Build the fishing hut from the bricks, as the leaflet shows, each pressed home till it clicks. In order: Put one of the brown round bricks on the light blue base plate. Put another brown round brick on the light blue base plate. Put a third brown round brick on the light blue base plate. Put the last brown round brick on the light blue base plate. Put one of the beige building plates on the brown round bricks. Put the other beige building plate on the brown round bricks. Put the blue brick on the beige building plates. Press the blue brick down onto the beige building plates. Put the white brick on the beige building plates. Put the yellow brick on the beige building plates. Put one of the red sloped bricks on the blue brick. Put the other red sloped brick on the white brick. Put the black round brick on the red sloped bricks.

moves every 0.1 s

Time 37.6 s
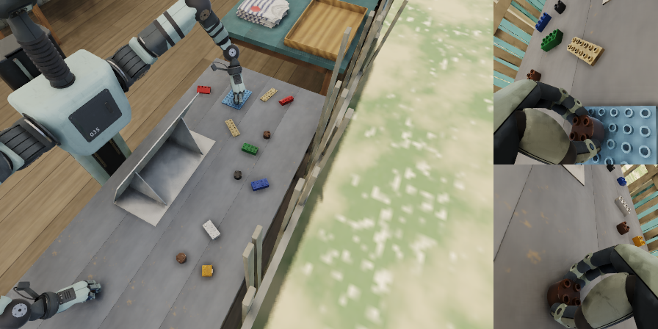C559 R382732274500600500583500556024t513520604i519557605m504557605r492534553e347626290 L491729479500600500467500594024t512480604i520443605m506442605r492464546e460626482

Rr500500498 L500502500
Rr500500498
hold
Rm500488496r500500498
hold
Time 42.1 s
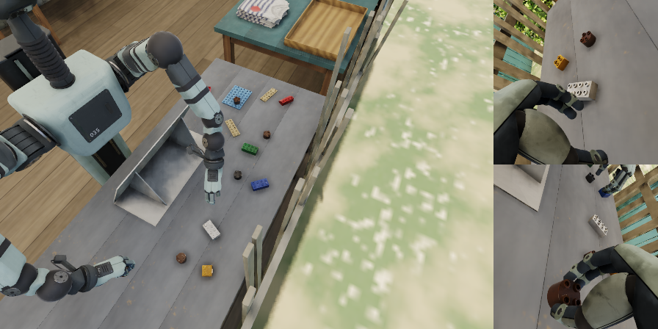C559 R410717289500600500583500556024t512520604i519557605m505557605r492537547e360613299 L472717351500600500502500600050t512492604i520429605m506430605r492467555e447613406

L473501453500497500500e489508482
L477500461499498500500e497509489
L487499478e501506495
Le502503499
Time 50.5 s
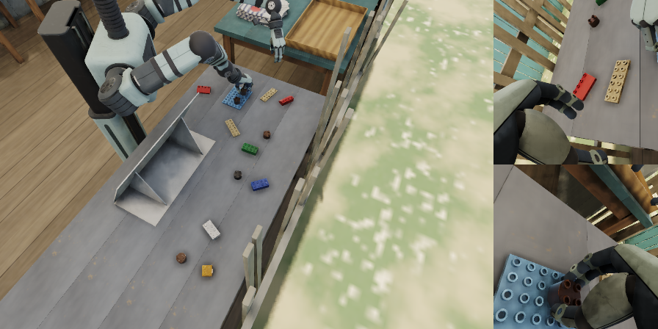C559 R499729493500600500584500555024t512520604i519557605m505558605r492537547e467630433 L535704523500600500469500595050t512492604i520429605m506430605r492467555e462638542

hold
R499502499
R499505499
R499507499
R499509499
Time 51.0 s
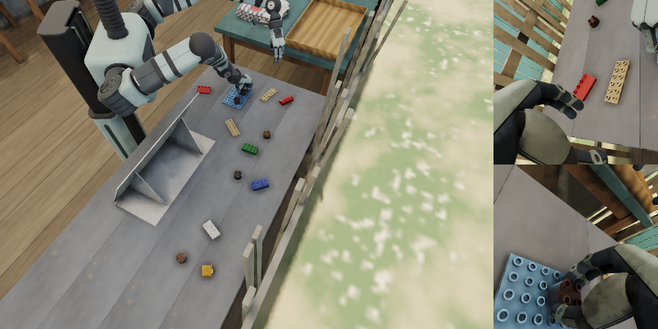C559 R499730493500600500584500555024t512520604i519557605m505557605r492537547e467630433 L534704523500600500469500595050t512492604i520429605m506430605r492467555e463638542

R500509499
hold
hold
R499503499t502519495i500492498m500491497
R498500498t501507499i500497499m500497499
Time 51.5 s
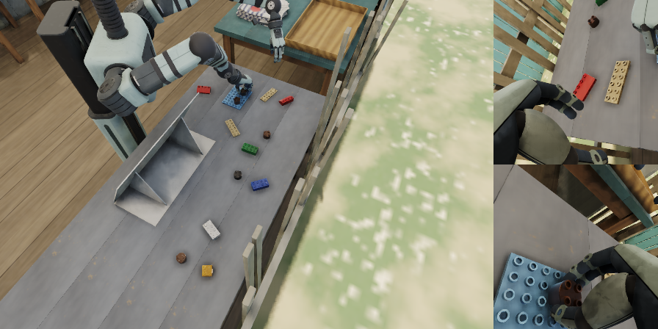C559 R499731493500600500584500555024t512519604i520556605m505557605r492537547e467631433 L534704523500600500469500595050t512492604i520429605m506430605r492467555e463639542

Rt500499500i500501500m500501500
R498500499
Rt500499500i499501500
R498499499m500501500
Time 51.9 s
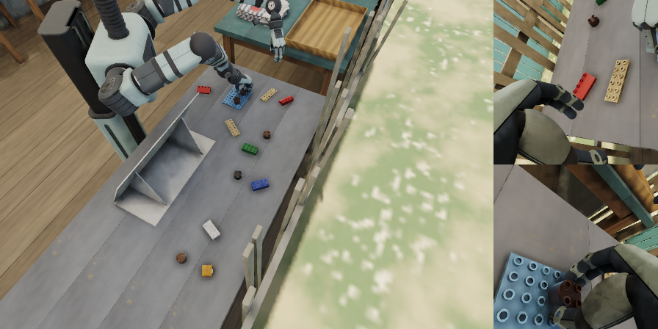C559 R499731493500600500584500555028t512517604i520558605m505558605r492537547e467630433 L535704523500600500469500595050t512492604i520429605m506430605r492467555e462638542

R498497499t500498500i500503500m500503500
R499494499t500494500i500507500m500507500r500499502
R499486498t500491500i500511500m500510500r500498505
R500480494t500494500i500508500m500507500r500498505 L498499495
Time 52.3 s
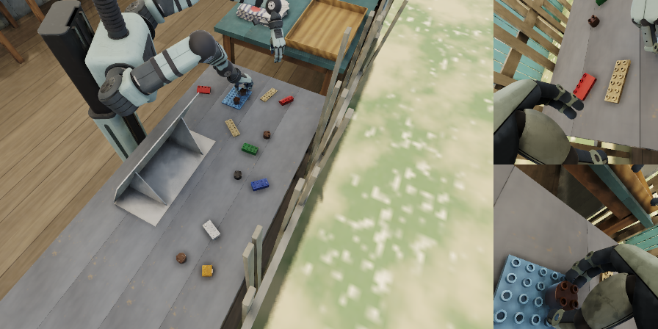C559 R498728493500600500584500555039t512512604i519564605m505565605r492536549e467628433 L535704523500600500469500595050t512492604i520429605m506430605r492467555e463638542

R500477478500498500500r500498506 L496501479
R500477459500496500500r500499504 L494504460
R502480442501495500500t501500500 L493507444
R503484433501494500500e499484435 L493508436
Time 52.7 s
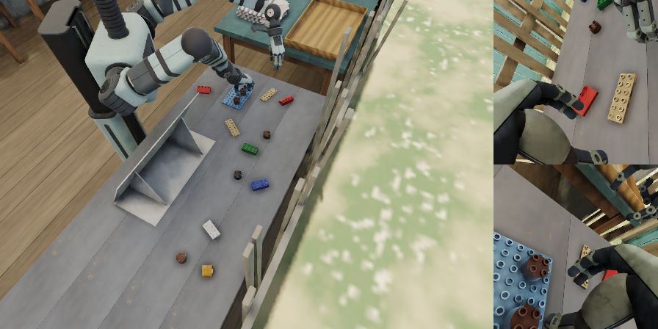C559 R499719478500600500581500559046t512509604i519568605m505568605r492534554e466619418 L533706509500600500469500595050t512492604i520429605m506430605r492467555e464633534

R503487432500494500500r500500501e495489432 L493508435
R502487433500494500500 L493508434
R501487434500494501500 L492508433
R500488435500494501500 L492507434
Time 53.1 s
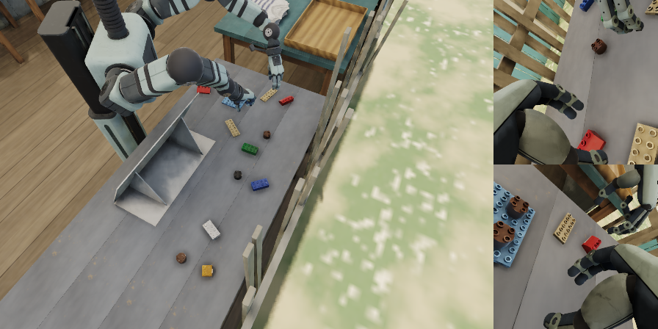C559 R500714451500600501576500565046t513510604i519569605m505568605r492534555e461614389 L531710482499600500469500595050t512492604i520429605m506430605r492467555e466629519

R499488434499495500500 L491508434
R497488434499495500500 L490510434
R494488435499495500500e462506446 L490511435
R492488436500496500500 L491510438
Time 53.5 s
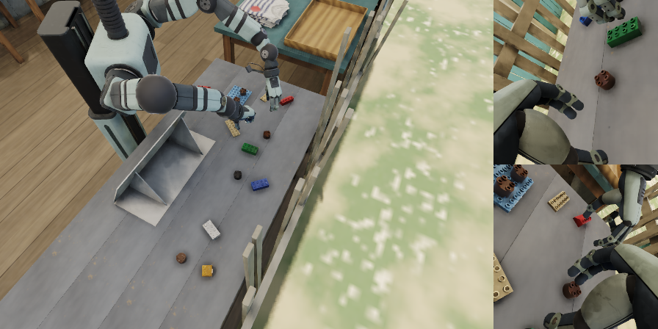C559 R500709423500600500571500571046t513510604i519569605m505568605r492534555e447614365 L528714454499600500469500595050t512492604i520429605m506430605r492467555e466632503

R488488437500496500500 L492509442
R484488439499497500500 L493509449
R481489445499498500500 L495510464
R482492455499498501500 L497511479
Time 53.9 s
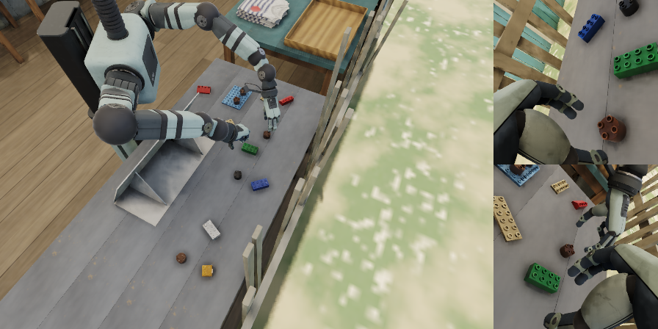C559 R494705397500600501567499574046t513510604i519569605m505568605r492534555e426618348 L525719432499600500469500595050t512492604i520429605m506430605r492467555e465641491

R489496473 L498507492
R496498490 L499502499
hold
hold
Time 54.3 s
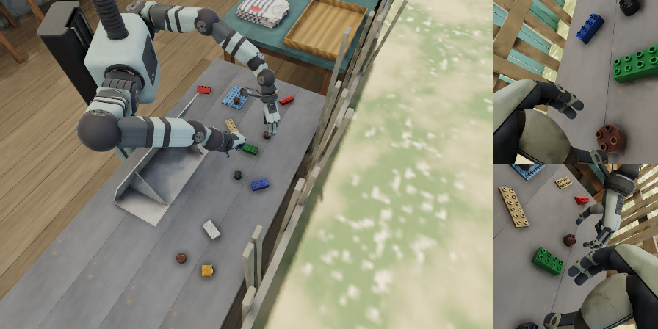C559 R491704390499600500566500575046t513510604i519569605m505568605r492534555e421619346 L525721430499600500469500595050t512492604i520429605m506430605r492467555e465643489

hold
hold
L499499502
R499499502 L499499503
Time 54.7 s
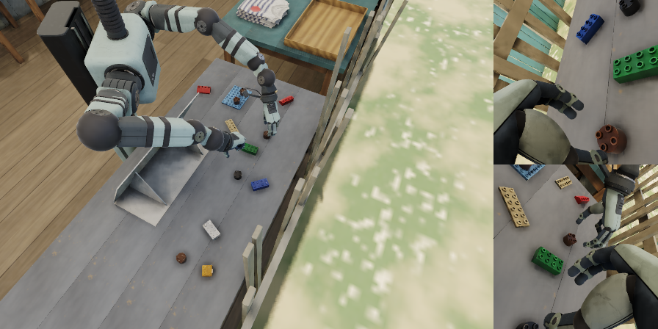C559 R491704390499600500566501575046t513510604i519569605m505568605r492534555e421619346 L525721430500600500469500595050t512492604i520429605m506430605r492467555e465643489

hold
hold
hold
L497511502
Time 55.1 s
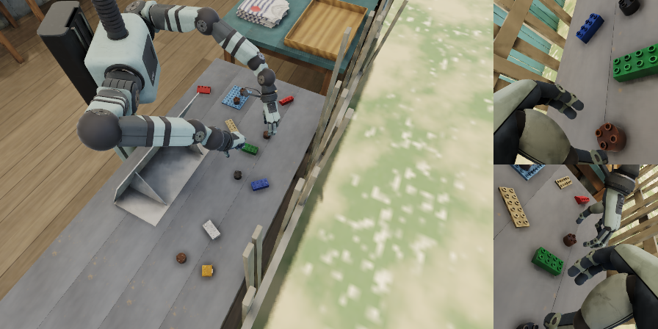C559 R491704391499600500566501575046t513510604i519569605m505568605r492534555e421619346 L525721430500600500469500595050t512492604i520429605m506430605r492467555e465643489

L497523502t500497500i500502500m500502500
L497525502i500501500m500501500
L498519501t501492500i499504500m500503500r500500499
L499511501t500498500i500501500m500501500r500500501
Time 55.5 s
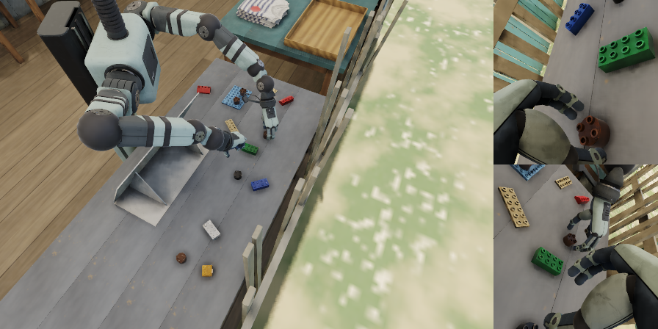C559 R491704391499600500566501575046t513510604i519569605m505568605r492534555e421619346 L525730431499600500469500595045t513489604i520431605m506431605r492467555e466649489

L499505500t500496500i500505500m500504500
L499501501t500496500i500505500m500505500r500500501
L499500501i500505500
Li500505500m500505500
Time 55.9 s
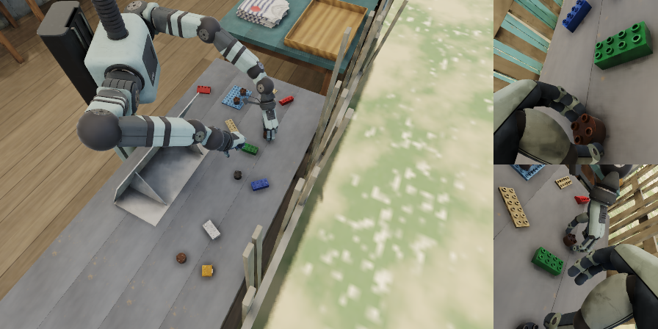C559 R491704391499600500566501575046t513510604i519569605m505568605r492534555e421619346 L525731431500600500469500595035t513484604i520436605m506436605r492467556e466651489

Lt500497500i500505500m500505500
Lt500497500i500505500m500505500
Lt500497500i500505500m500505500
Lt500501500i500505500m500505500
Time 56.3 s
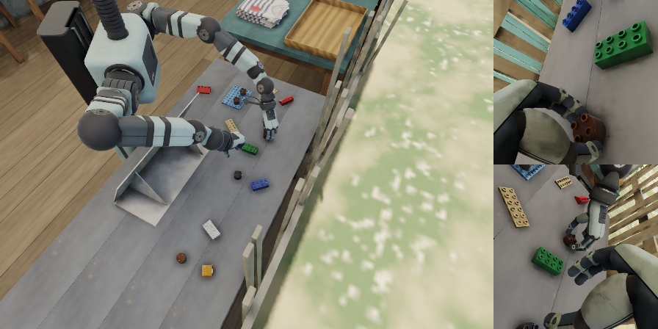C559 R491704391499600500566501575046t513510604i519569605m505568605r492534555e421619346 L525732431500600500469500595028t513482604i520442606m506442605r492467556e466651489

Lt500496499i500502499m500502499r500500499
R498499499t500499500i501502500m500502500e501497502 L499497501t501485497i499506499m499505498r500500498
R493502489500502500500t500498500e502477516 L499491501t502475493i499509497m499508496r500500497
R487504477500504500500e502465526 L499484501t502474492i498511497m499510496
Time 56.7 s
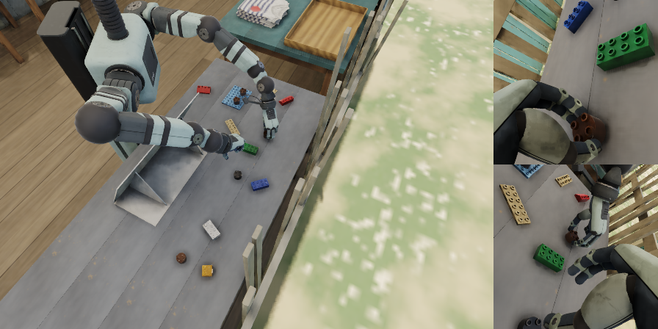C559 R490705387499600500568501573049t513509604i520570605m505570605r492534555e421615348 L525730431500600500469500595025t513480604i520442605m505443605r492466554e466650489

R481504465500507499500t500499500e500467527 L494477509500503499500t502475492i498514496m500512496r500500497
R477505456500508499500e499477520 L483474523500508500500e500463519
R474507449500509500500e503486514 L472475537500512500500r500500498e498455528
R474509446500509500500e509494510 L462482547500515500500r500500498e495456530
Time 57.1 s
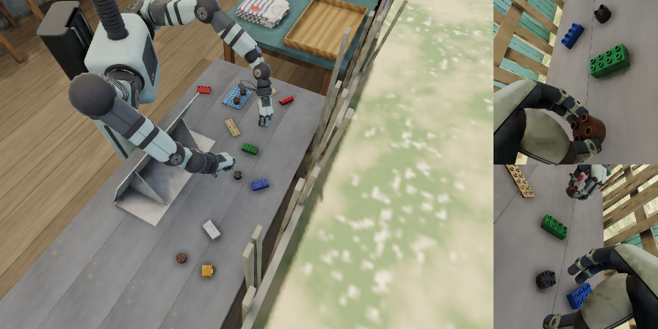C559 R480707368500600500576500565049t513508604i520570605m505570605r492534555e420604358 L517720441500600500481500598024t513480604i520443605m505443605r492466551e465636495

R474509445500509500500e514500506 L457490553500517500500
R474507445500510500500e517506501 L456494554500518501500r500500498
R472507444500510500500e518512495 L455496555500518501500
R471508445500509500500e517519489 L455498553500517501500
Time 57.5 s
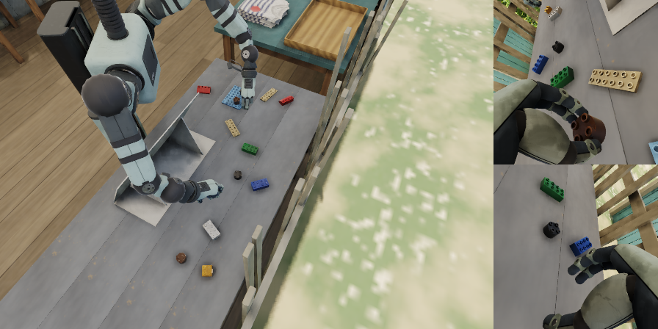C559 R470711345500600500584500554049t513508604i520570605m505570605r492534555e426606358 L499718463501600500506500600024t513480604i520443605m505443605r492466549e461621506

R472509445500509500500e512525483 L458499550500516501500r500499499
R474509445500509500500e505529478 L463501547500516500500
R475509446499509500500e493529475 L471505538500513500500
R475509445499510500500e487531474 L479512526500509501500
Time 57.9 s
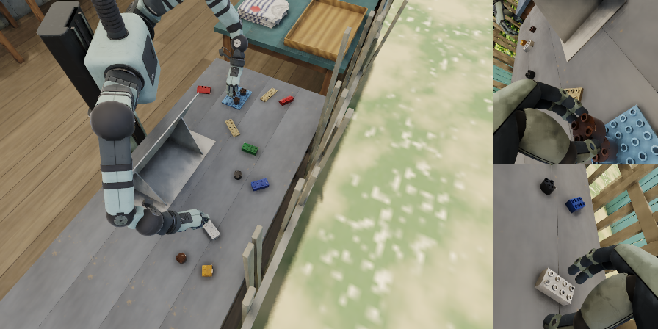C559 R459715321499600500590501543049t513508604i520570605m505570605r492534555e428617350 L485719480501600499525500597024t513480604i520443605m505443605r492465548e458615513

R477508448500509499500e481532475 L488513513501505501500r500499499
R477508453500508500500e479531477
R482508465499507500500e484527482
R487510477499505500500e490523488
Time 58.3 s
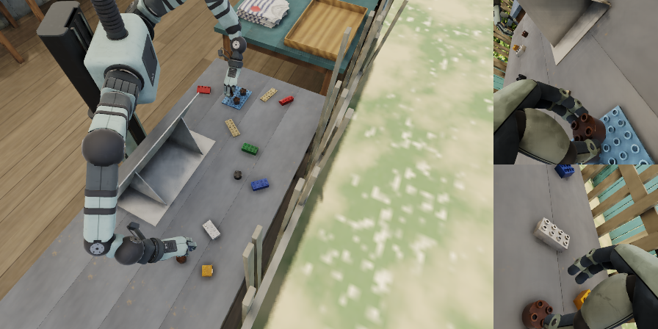C559 R451718304499600500595500532049t513508604i520570605m505570605r492534555e420629341 L483722482500600500528500596024t513480604i520443605m505443605r492465547e459617513

R493509488e494517492 L499500502
hold
R499500500
hold
hold
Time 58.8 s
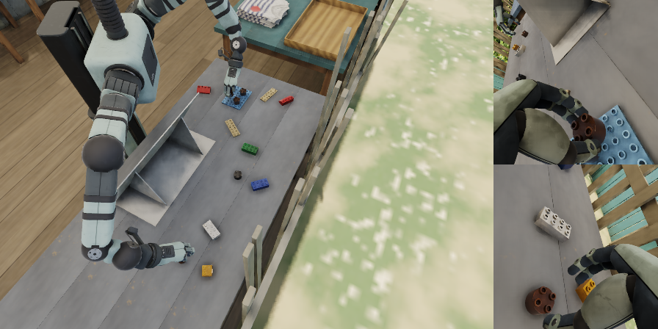C559 R450720301499600500595501531049t513508604i520570605m505570605r492534555e419633339 L484722482500600500528500596024t513480604i520443605m505443605r492465547e459617513

hold
hold
L500500501
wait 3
R499512501500501499500 L499502501500499500500
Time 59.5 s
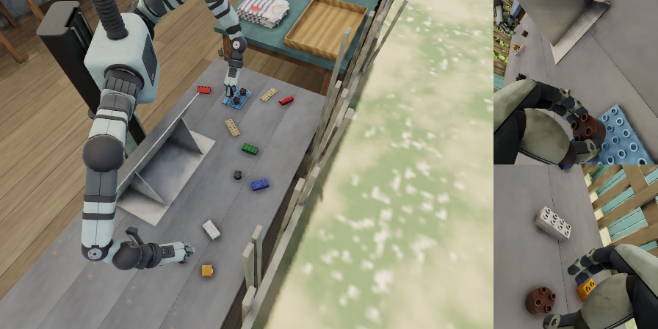C559 R450720301499600500595501531049t513508604i520570605m505570605r492534555e419633339 L484722482500600500528500596024t513480604i520443605m505443605r492465547e460617513

R499523502t500502500i500497500m500499500 L499505502
R499525502i500499500 L500511502500499500500
R499519501t500508500i499496500m500497500r500500499 L500515501
R499511501t500501500i500499500m500499500r499500500 L501514500
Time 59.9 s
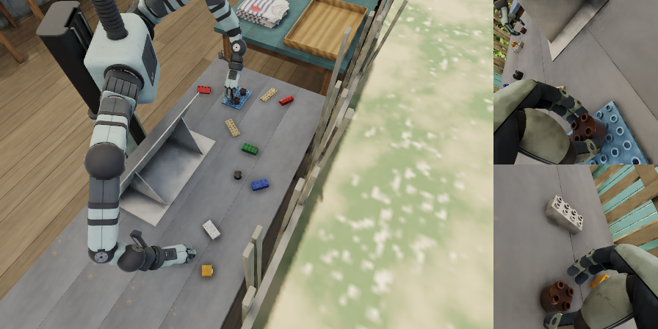C559 R450730302500600500595500531046t513510604i520569605m505569605r492534555e418639337 L484726482500600500527500596024t513480604i520443605m505443605r492465547e461620513

R498505501t500504500i500495500m500496500r500500501 L501508500
Rt500504500i500495500m500495500r500500501 L501504499
Rt500504500 L500502500
Rt500504500i500496500m500495500 L499503500
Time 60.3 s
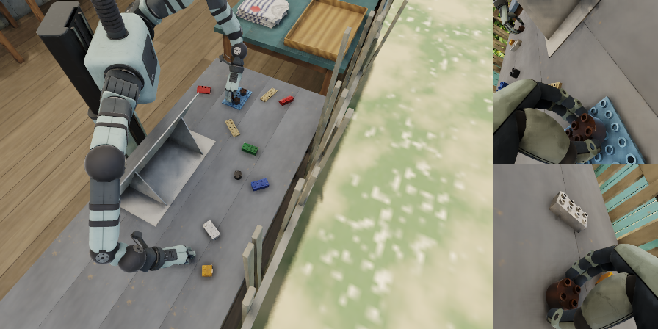C559 R450731302500600500595500530036t513515604i520563605m505564605r492534556e418640337 L485729482500600500527500596024t513480604i520443605m505443605r492465547e463622513

Rt500504500i500496500m500496500 L499503500
Rt500504500i500496500m500496500
Rt500504500i500496500m500496500
Rt500504500i500496500m500496500
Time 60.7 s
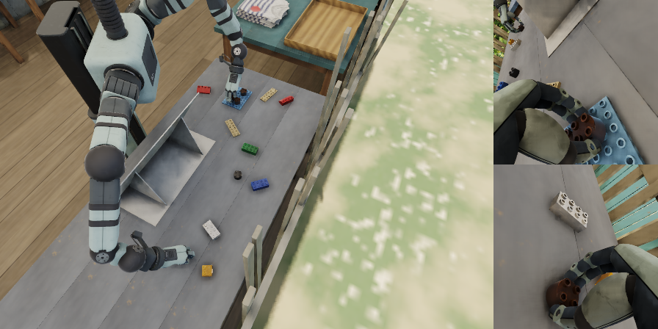C559 R450731302500600500595500531027t513519605i520559605m505559605r492534556e418640337 L485729482500600500527500596024t513480604i520443605m505443605r492465547e463623513

Rt500499500i500501500m500498500
Rt500510498i499496499m500497499r500500499
Rt501519494i499492498m500493497r500500497 L499504501
Rt502526491i499488497m500489496 L499506501
L498509501
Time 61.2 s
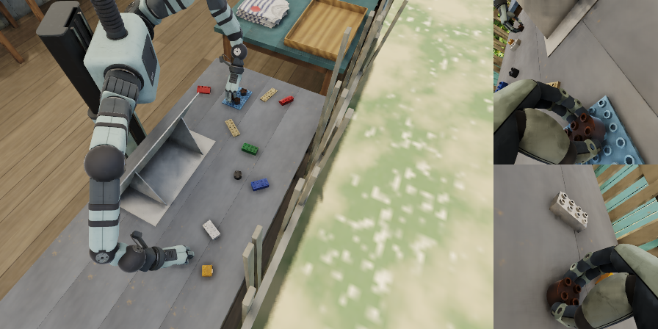C559 R449731302500600500595500530024t513522604i520559605m505559605r492534553e418640337 L485730482500600500527500596024t513480604i520443605m505443605r492465547e463623513

Ri498487496m500487495r500500498 L498511501
Rr500500498
Rr500500498 L499508501500500500500
Rr500500498
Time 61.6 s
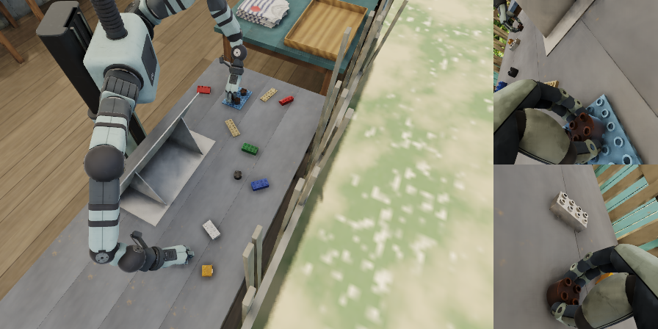C559 R449731302500600500595500530024t513521604i520558605m505558605r492534551e418640337 L485731482501600500527500596024t513480604i520443605m505444604r492465547e463624513

hold
R500498501r500500498 Lt502480494i499509497m500508497r500499500
R500490501 L498504501t501493499i500503499m500503499r500499500
R501482504 L498501501t500501500i500499500m500499500r500501500
R507474515500499500500r500501498 Lr500501500
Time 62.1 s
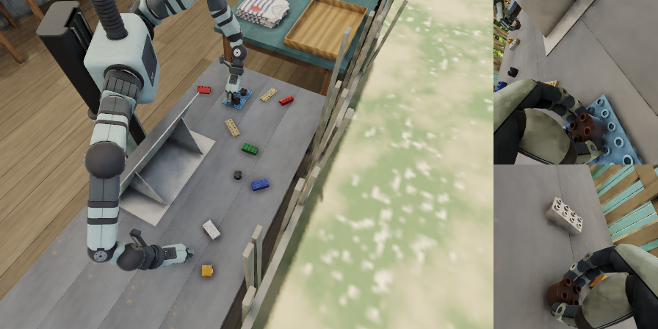C559 R450727303500600500595500531024t513521604i520558605m505558605r492534549e419637338 L485731482500600500527500596027t513482605i521442605m505443604r492464547e463624513

R513471529500498500500 L498500502i499499500m500499500
R520477542500496500500 Lt500500499i500499500m500499500
R525487552500495500500 Lt500502500i500497500m500497500
R528495556500495500500t503523492r500501499 L499497501t500506500i500493500m500492500r500500502
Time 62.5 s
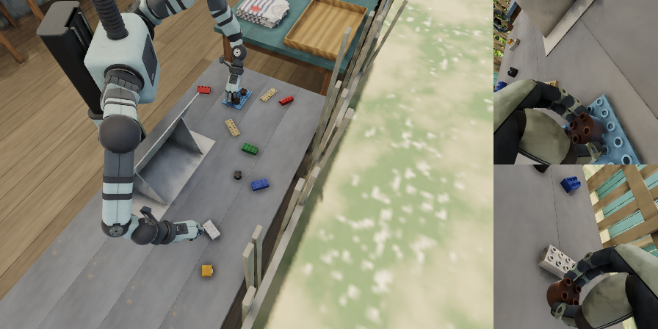C559 R459719321500600500593500536024t513521604i520558605m505558605r492535547e430624347 L484731482500600500527500596031t512484604i520440605m505441605r492465547e463624513

R529498558500495500500 L499494500t500509500i500488500m500488500r500501505
R528498557500494500500 L500487501t500506500i500491500m500492500r500501506
R528497556501494500500 L503481504500499500500i500496500
R529497557501494500500 L516476513500494500500r500500504
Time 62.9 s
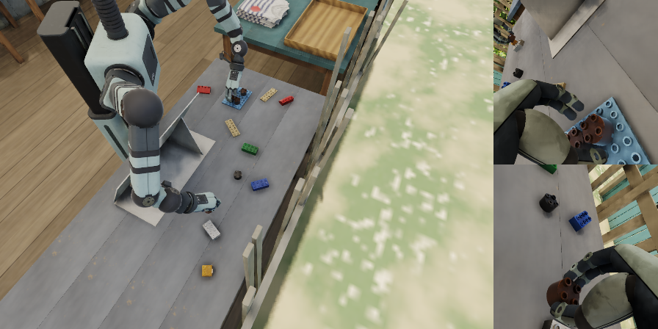C559 R471719344500600500590500543024t513521604i520558605m505558605r492536547e442616359 L486725483500600500526500597047t512490604i520431605m505431605r492466553e462620514

R529497558500494500500 L531475522500489500500
R527496557500494500500 L544477529499486500500
R526496557500494500500 L550478533499484500500
R525497556500494500500 L551480534500483500500
